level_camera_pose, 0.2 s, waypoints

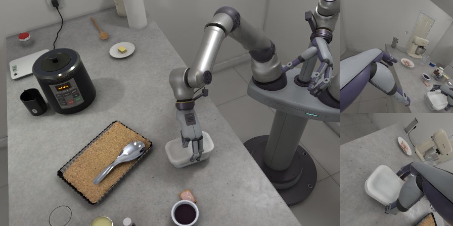R -12 862 593, -20 98 -6, 31 0 -95, 92, tips 16 -2 136, 28 106 138, 6 106 138, -11 27 71. L 354 664 697, -73 57 -38, -40 9 91, 106, tips 17 12 136, 28 -115 137, 6 -116 138, -18 -116 134. Camera 930, -7 75 66, 100 10 0
R497715398480598494531500405092t500500500i500500500m500500500r500500500 L588666424427557462460509591106t500500500i500500500m500500500r500500500

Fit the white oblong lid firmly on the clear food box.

R497716398481598492531499405094t500499500i500501500m500501500r500500501
